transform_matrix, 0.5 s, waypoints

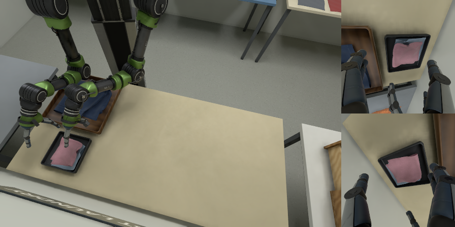R 527 -370 157, 25 -3 -97, -75 62 -22, 126, tips 0 -75 145, 12 74 146, -12 74 146. L 532 -210 157, 17 -21 -96, 89 -39 24, 126, tips 0 75 146, 12 -74 146, -12 -74 146. Base. Camera 911 208 1016, -46 8 -88, 10 99 3
right matrix: -0.606 -0.755 0.250 0.527 -0.785 0.619 -0.034 -0.370 -0.129 -0.217 -0.968 0.157; gripper: 0.126; thumb: 0.000 -0.075 0.145; index: 0.012 0.074 0.146; middle: -0.012 0.074 0.146
left matrix: 0.422 0.890 0.175 0.532 0.899 -0.386 -0.206 -0.210 -0.116 0.244 -0.963 0.157; gripper: 0.126; thumb: 0.000 0.075 0.146; index: 0.012 -0.074 0.146; middle: -0.012 -0.074 0.146
base: 0.000 0.000 0.000

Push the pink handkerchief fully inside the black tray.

right matrix: -0.695 -0.667 0.268 0.503 -0.712 0.691 -0.124 -0.381 -0.103 -0.277 -0.955 0.205; index: 0.012 0.073 0.146; middle: -0.012 0.073 0.146
left matrix: 0.368 0.890 0.270 0.514 0.925 -0.321 -0.205 -0.174 -0.096 0.325 -0.941 0.206
